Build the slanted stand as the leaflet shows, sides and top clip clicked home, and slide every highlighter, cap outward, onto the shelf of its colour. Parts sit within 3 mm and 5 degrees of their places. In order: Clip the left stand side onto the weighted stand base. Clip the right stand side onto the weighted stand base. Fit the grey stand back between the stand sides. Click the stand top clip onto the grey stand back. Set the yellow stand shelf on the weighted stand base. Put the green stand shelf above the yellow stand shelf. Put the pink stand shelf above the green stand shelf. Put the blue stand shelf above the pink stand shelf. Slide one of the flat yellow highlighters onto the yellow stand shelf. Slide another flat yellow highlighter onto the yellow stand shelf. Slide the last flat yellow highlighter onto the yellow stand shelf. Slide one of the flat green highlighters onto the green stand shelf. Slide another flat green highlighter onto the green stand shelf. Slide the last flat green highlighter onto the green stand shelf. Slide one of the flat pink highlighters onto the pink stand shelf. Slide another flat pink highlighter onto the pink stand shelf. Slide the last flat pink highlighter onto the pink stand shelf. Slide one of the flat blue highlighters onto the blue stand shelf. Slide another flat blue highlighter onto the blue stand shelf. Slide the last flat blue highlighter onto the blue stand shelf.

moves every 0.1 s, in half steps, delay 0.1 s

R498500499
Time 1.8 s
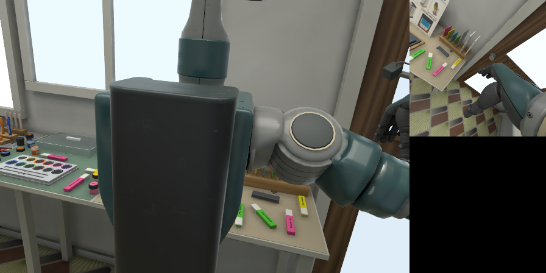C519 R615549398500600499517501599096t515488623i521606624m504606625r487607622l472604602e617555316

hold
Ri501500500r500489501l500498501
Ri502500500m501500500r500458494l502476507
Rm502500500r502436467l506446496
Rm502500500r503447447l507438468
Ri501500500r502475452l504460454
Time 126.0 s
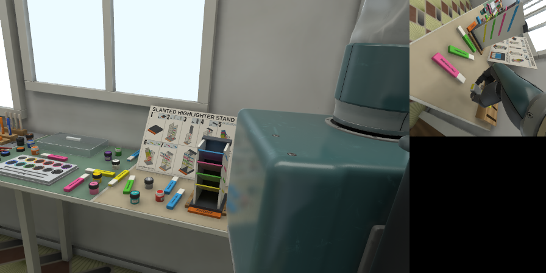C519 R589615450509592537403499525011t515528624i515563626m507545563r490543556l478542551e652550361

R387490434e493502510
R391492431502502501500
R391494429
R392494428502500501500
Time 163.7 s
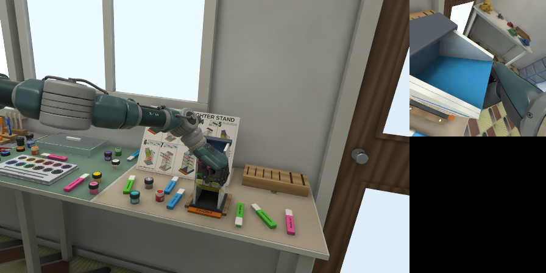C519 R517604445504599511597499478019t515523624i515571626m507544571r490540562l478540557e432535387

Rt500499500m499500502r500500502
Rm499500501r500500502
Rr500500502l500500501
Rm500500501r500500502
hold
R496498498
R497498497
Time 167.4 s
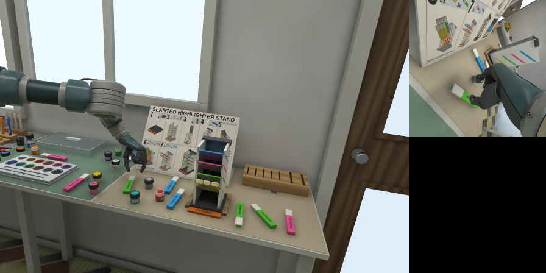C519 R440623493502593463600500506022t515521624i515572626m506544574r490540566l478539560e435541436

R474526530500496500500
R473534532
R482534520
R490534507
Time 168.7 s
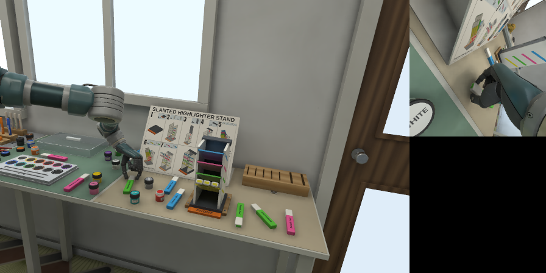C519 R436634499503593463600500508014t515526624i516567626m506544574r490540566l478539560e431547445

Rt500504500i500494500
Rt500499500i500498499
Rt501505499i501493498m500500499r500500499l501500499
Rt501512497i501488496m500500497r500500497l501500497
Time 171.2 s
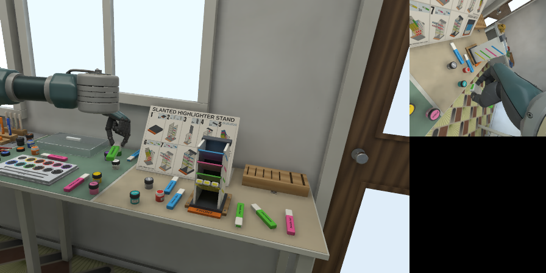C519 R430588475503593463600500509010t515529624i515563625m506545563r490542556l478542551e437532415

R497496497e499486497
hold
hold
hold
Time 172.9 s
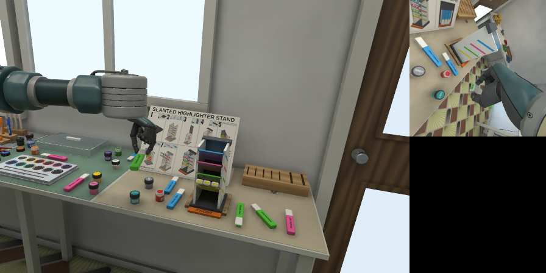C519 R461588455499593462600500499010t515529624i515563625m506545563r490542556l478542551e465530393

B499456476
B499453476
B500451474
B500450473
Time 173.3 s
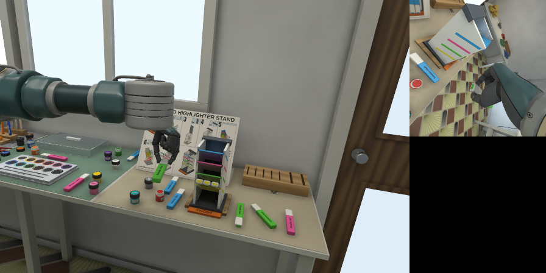C519 R480587440497593462600500492010t515529624i515563625m506545563r490542556l478542551e478530381

B499449473
B499449473
B499448473
B499448472
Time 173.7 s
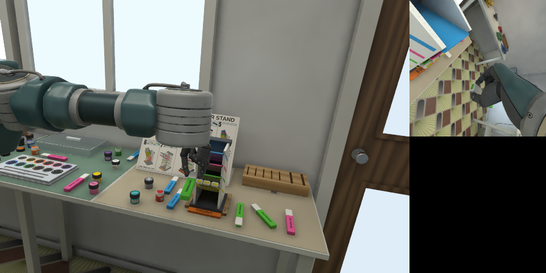C519 R506588418493593463599500483010t515529624i515563625m506545563r490542556l478542551e500530356

B499449473
B500450473
B500450474
B499451474
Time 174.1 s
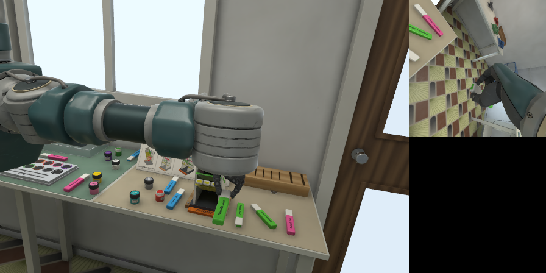C519 R524588398491593464597500476010t515529624i515563625m506545563r490542556l478542551e512530340

B499453475
B500456476
B500458477
B500460479
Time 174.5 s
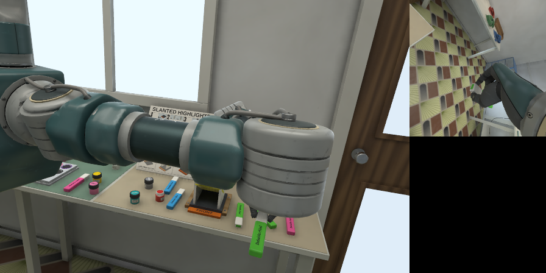C519 R542588376488593464595500469010t515529624i515563625m506545563r490542556l478542551e526530319

B500463481
B500466482
B499469483
B500472485
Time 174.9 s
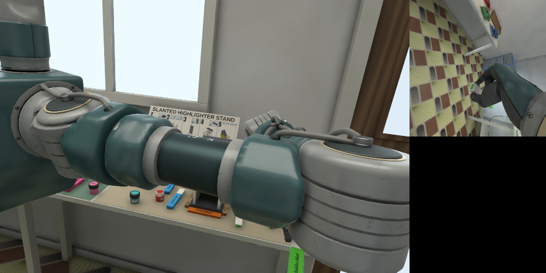C519 R557588356486593465593500462010t515529624i515563625m506545563r490542556l478542551e537530298

B500476487
B500480490
B500484492
B500488494
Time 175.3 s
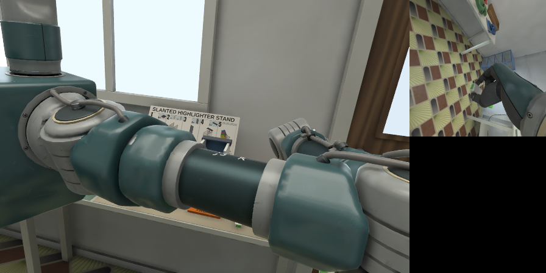C519 R564588345484593466591500459010t515529624i515563625m506545563r490542556l478542551e542530288

B500492495
hold
hold
hold
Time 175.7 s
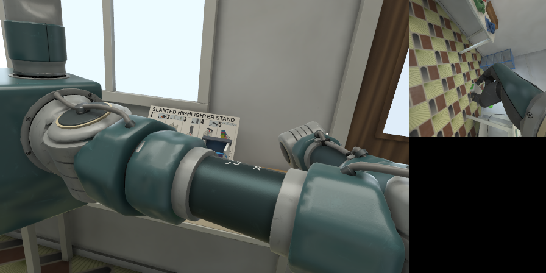C519 R566588341484593466591500458010t515529624i515563625m506545563r490542556l478542551e543530286

R496510518500478500500
R496522538500456500500
R493526550502442501500
R492526558504436500500
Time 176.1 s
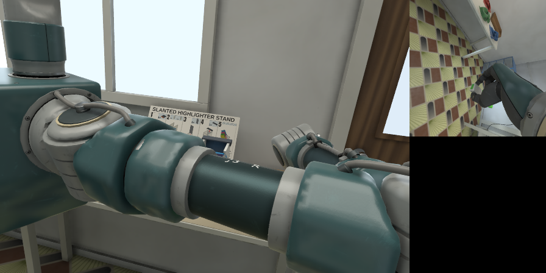C519 R566591347491593463598501478010t515529624i515563625m506545563r490542556l478542551e544531288

R489526559504432502500
R486524561504432502500
R480520564504432502500
R478514565503434503500e498500499
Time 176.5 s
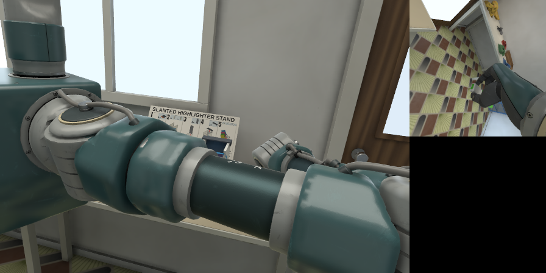C519 R565596358506593464598502522010t515529624i515563625m506545563r490542556l478542551e544532288

R471510566503434503500e499496502
R466506566503432503500e499496497
R460502565501432503500
R456498564501432503500
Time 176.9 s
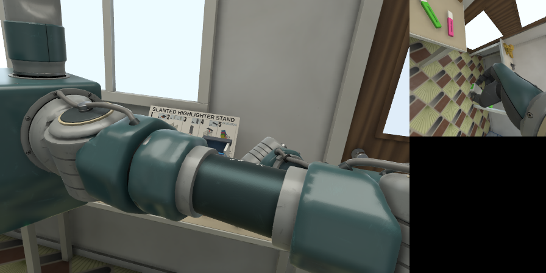C519 R559599374520594473571505570010t515529624i515563625m506545563r490542556l478542551e545531290

R450496563500432500500
R444494561501434498500
R442492557503434499500
R439492554503432499500e504488515
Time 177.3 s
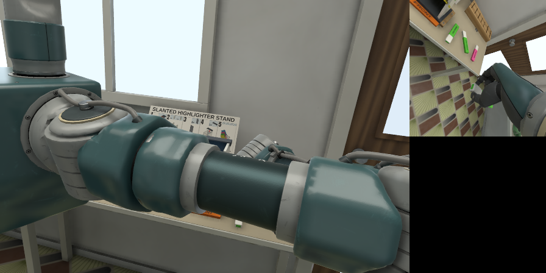C519 R548598387531594486528505596010t515529624i515563625m506545563r490542556l478542551e547530293

R434492549501432498500
R432490549503434497500
R429490545503434497500
R429492541503434499500
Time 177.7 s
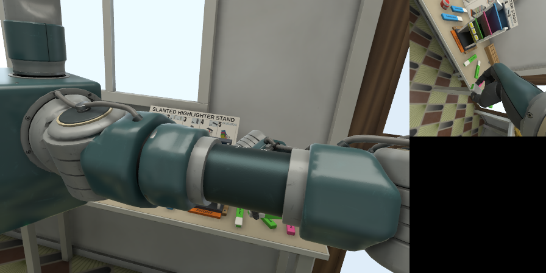C519 R535597399535593504479504598010t515529624i515563625m506545563r490542556l478542551e549527299

R428494538504434500500e510476537
R426494537505432498500e511474544
R425494535505432498500e511484549
R423496531504434500500e511498553
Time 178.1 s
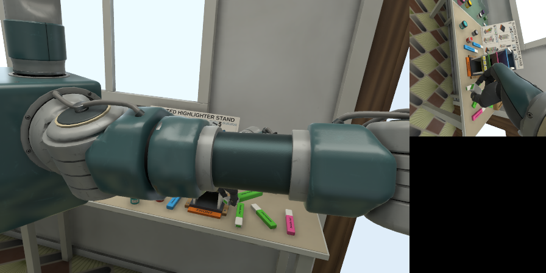C519 R519595407530593523434502575010t515529624i515563625m506545563r490542556l478542551e552523309

R421498530504434502500e511500558
R422500528502434501500
R435498523503446499500
R448498518502460501500
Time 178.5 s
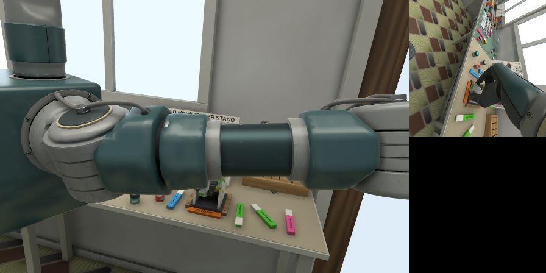C519 R503595414515592536407501537010t515529624i515563625m506545563r490542556l478542551e554523323

R470500508500476500500
R486500502500490500500
R494500499
hold
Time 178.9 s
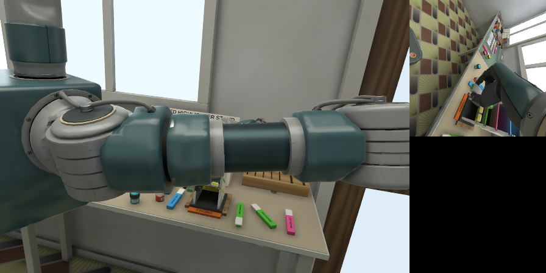C519 R498595416509592538403500523010t515529624i515563625m506545563r490542556l478542551e555525327

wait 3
R498500499
hold
R498500499
hold
hold
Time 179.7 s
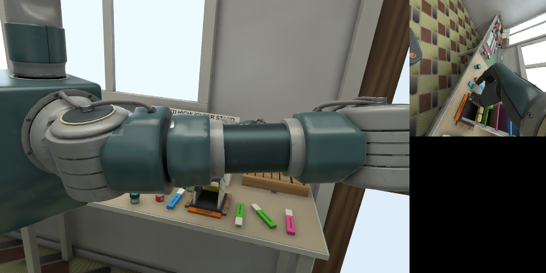C519 R498595416509592538403500523010t515529624i515563625m506545563r490542556l478542551e555525326

R503504517502500501500
R509506533503498503500
R509496543e502506529
R505480544e500492529
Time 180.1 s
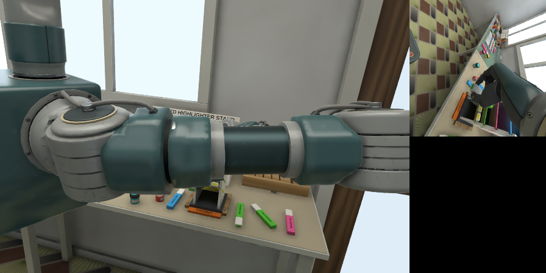C519 R499596420507592539402498522010t515529624i515563625m506545563r490542556l478542551e555527328

R501462538e497484525
R498452534e497484521
R503458543e497486527
R507480553e496498538
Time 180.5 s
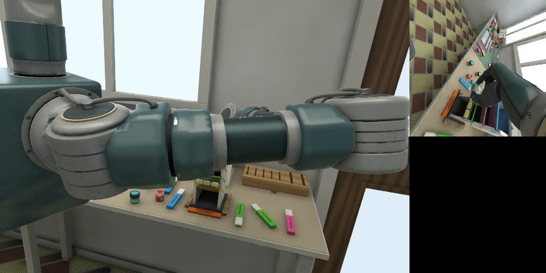C519 R500588430507592539402498522010t515529624i515563625m506545563r490542556l478542551e554523337

R508502556e496510542
R506520551e497516540
R501530542502500501500
R499530532t501516495i503485495r500501500
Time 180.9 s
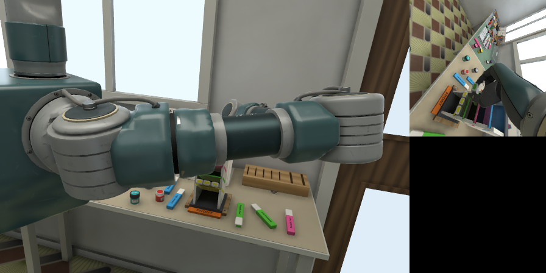C519 R502591441507592539402498522010t516529624i515563625m506545563r490542556l478542551e553526347

R499518517t500505499i501495499
Rt500499500i500501500r500499500
Rt500499500i499501500r500499500
R496500498t500498500i500502500
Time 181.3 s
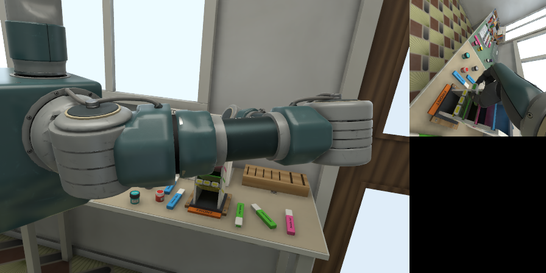C519 R502593444506592539402497522013t516527624i515565626m506545563r490542556l478542551e553528349

Rt500498500i500502500
Rt500495500i500505500m500500502r500500501l500499501
Rt500496500m500501504r500499504
Rt500498500m500500506l501498505
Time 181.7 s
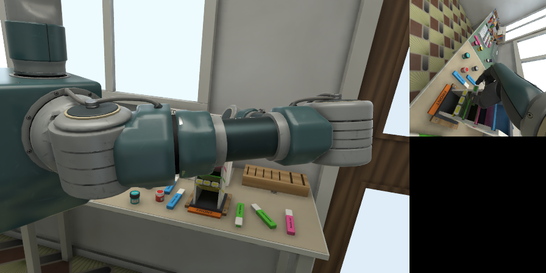C519 R502593444507592540402498522019t515523624i515569626m506545565r490541557l478541551e553528349

Rm500500506r500499507l501499504
Rm500498507l501499506
Rr500500504
Rm500499504r500500502l500499504
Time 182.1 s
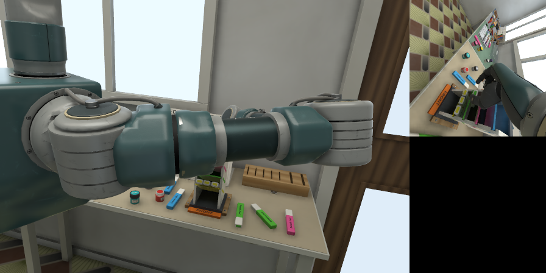C519 R502593444507592540402498522019t515523624i515571626m506544572r490540564l479540557e553528349

Rr500500502l500500502
Rl500500501
R497496497t500498500i500502500
R497486477503500499500
R501482454507500499500
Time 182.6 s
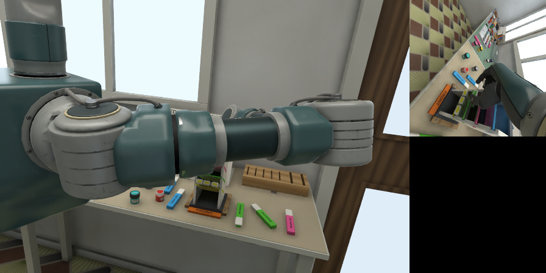C519 R502592442507591540402498522021t515522624i515572626m506544574r490540566l478539559e553527346

R530520448514500498500e512522429
R562568455520498496500e511558422
R581594466520498496500e505578425
R585596477518498495500e498580440
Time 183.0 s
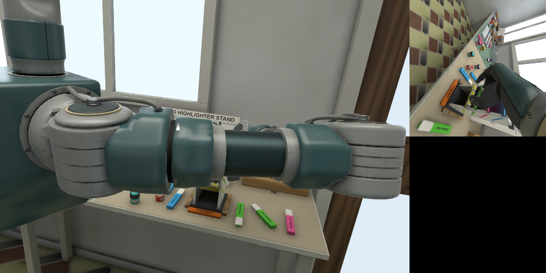C519 R514603433508585552402497521022t515521624i515572626m506544574r490540566l478539559e555537330

R583588491517498492500e494570464
R575582503513500490500
R554566511510500491500
R531550514507500494500
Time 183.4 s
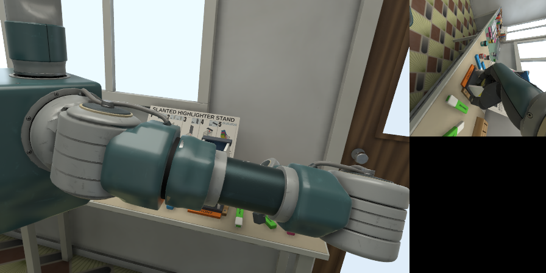C519 R530620433512579560402499520022t515521624i515572626m506544574r490540566l478539559e554550326

R514526508
R503508503
hold
R496498500
R498500499
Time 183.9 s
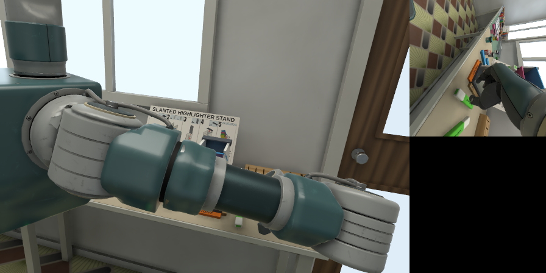C519 R532624434513578561402500520022t515521624i515572626m506544574r490540566l478539559e553553327

R512512499502498501500
R525526498
R525534498501496498500
R515534500501498498500e495518511
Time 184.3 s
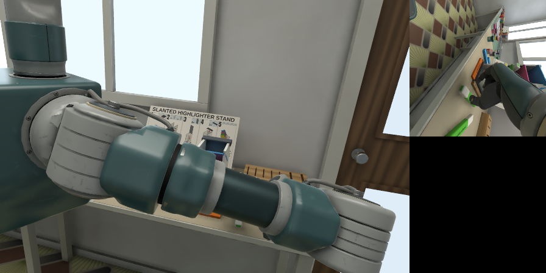C519 R536628434512578562402500519022t515521624i515572626m506544574r490540566l478539559e552556327

R504534500
R500530500
R498518499
hold
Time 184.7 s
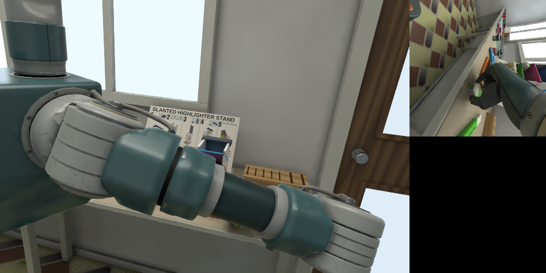C519 R537635434512577562402500518022t515521624i515573626m506544574r490540566l478539559e551560329

R496500500
Rt500503500i500496500
Rt500505500i500494500
hold
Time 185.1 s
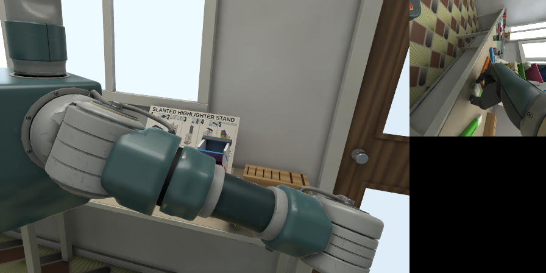C519 R537635434512577562402500518018t515523624i515570626m506544574r490540566l478539559e551560329

Rt500504500i500494499
Rt499503500i500494499
Rt499503500i500494500
Rt500499500i500501500
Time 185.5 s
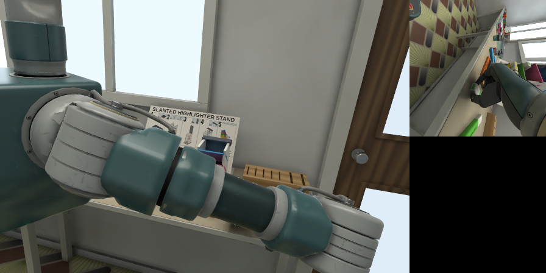C519 R537635434512577562402500518013t515526624i515564625m506544574r490540566l478539559e551560329

Rt501506499i501496499m500500499r500500499
Rt502512497i502490496m500500497r500500497l501500497
Rt501516496i502486496
Rt501514496i502486496m500500497r500500497
Rt501515496i502486496m500500497r500500497l501500498
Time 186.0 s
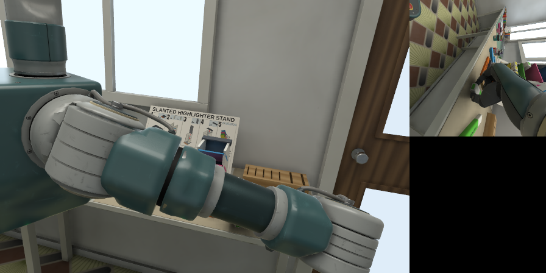C519 R537635434512577562402500518010t515528624i516563625m507544572r490540563l479539557e551560329

Rm500500497l501500498
Rm500500497r500500497l500500498
Rm500500497r500500497l500500498
R498498499t502517495i502483494m500500497l500500498
R498490499t502519494i503481493m500500497r500501497l500501498
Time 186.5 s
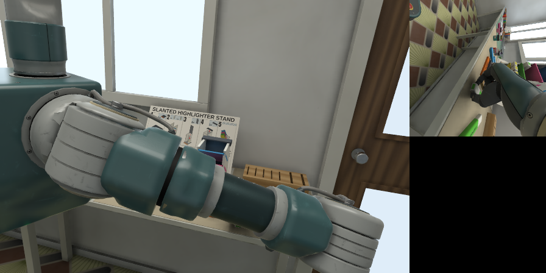C519 R537635434512577562402500518010t515528624i516563625m507544568r490540560l479539554e551560329

R498480499t502521494i503480493m500500497l500501498
R496462500
R496444500m500501498r500501499l500501499
R491424496497502501500e512452488
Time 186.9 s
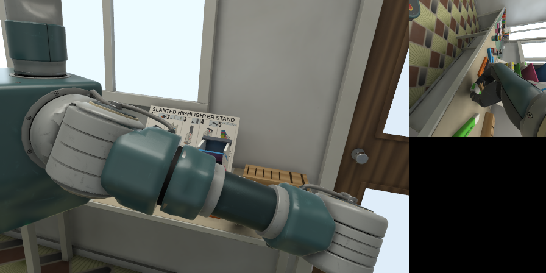C519 R537629434512577562402500518010t515529624i516563625m507544564r490541557l478540552e552557327

R484414486491504500500
R469414462481512503500t502520493i503479492r499502499l500501499
R452422437474516504500
R441426426474516504500e501426450
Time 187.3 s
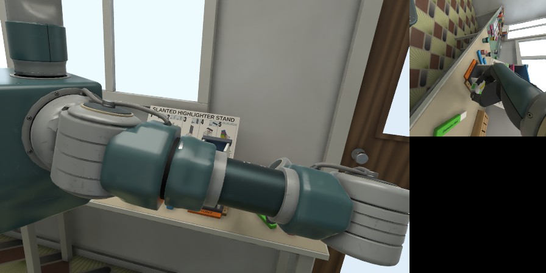C519 R534614430514582556403501522010t515529624i515563625m507545563r490542556l478541551e554546323

R439426427478510505500e496440450
R433424439484502506500e492454455
R425424458489496504500
R421432486494492504500
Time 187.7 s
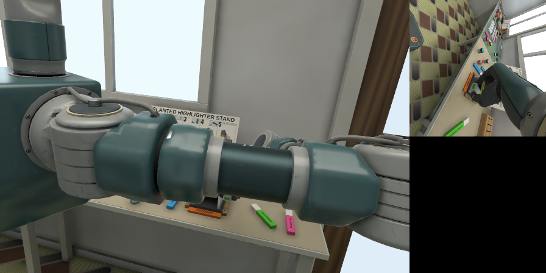C519 R520596413515590541404502529010t515529624i515563625m507545563r490543556l478542551e553530311

R422442513496490505500
R434460525496492505500
R454476525
R474486515499498502500
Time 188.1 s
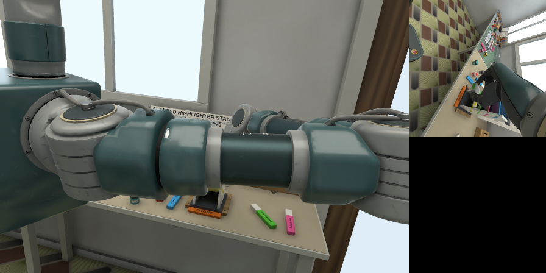C519 R505585415510592539403501523010t515529624i515563625m507545563r490543556l478542551e554526320

R488494503499500502500
hold
hold
hold
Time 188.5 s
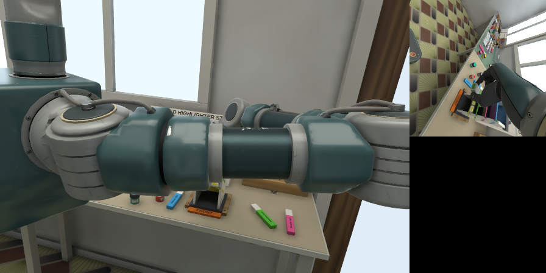C519 R503584416509592538403500523010t515529624i515563625m507545563r490543556l478542551e554526321

R507506518500496500500e501500518
R514512537497494501500
R513514545
R510506546
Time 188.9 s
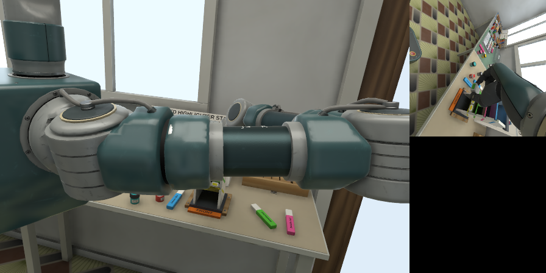C519 R506586421508593537402500521010t515529624i515563625m507545563r490543556l478542551e555526327

R506490546
R503480547
R505492548
R507512549e496502542
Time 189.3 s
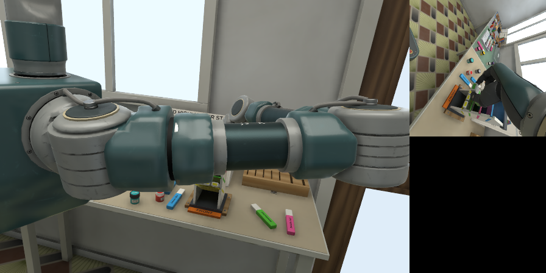C519 R508584431508593537402500521010t516529624i515563625m507545563r490543556l478542551e555526336

R506526546e495508546
R502530540
R499532532
R499528528t501515496i503484495
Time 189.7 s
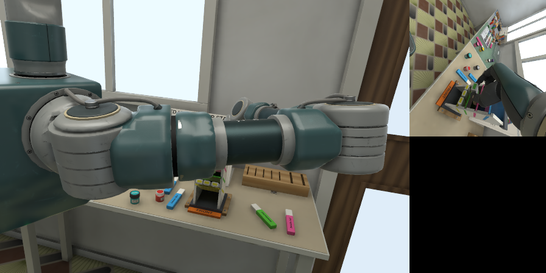C519 R509590441508593537402500521010t516529624i515563625m507545563r490543556l478542551e554529345

R497516516t500505499i501494499
Rt500499500i500501500
Rt500499500
Rt500498500i500502500
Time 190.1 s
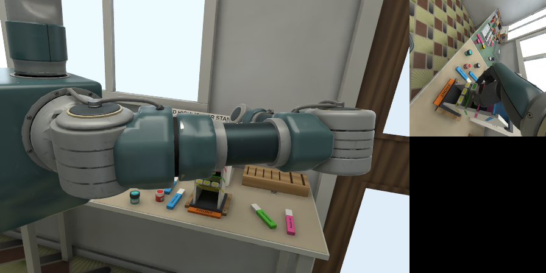C519 R509593444508592537402500521012t516528624i515565626m507545563r490543556l478542551e553530347

Rt500498500i500502500
Rt500495500i500505500m500500502r500499501l500499501
Rt500496500m500499505r500499502l501497503
Rm500500506r500498506l500499504
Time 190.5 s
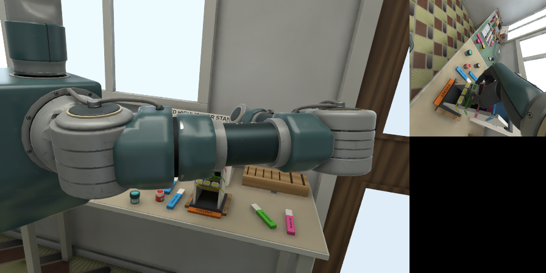C519 R509593444508592537402500521017t516524624i515568625m507545564r490542556l478542551e553530347

Rm500500506r500499504l501498504
Rm499500506r501497504l501499506
Rm500499504r500499505
Rm500499503
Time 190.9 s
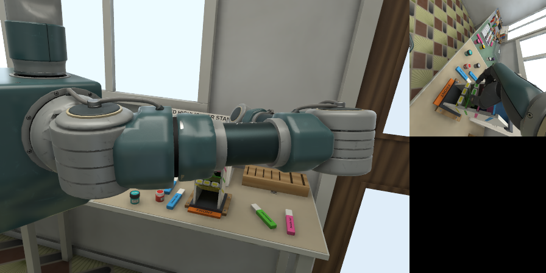C519 R509593443508592537402500521020t516522624i515571625m506544572r490540562l479539557e553530347

Rm500500502r500501503
Rl500500501
R495496496r500500501
R491480476
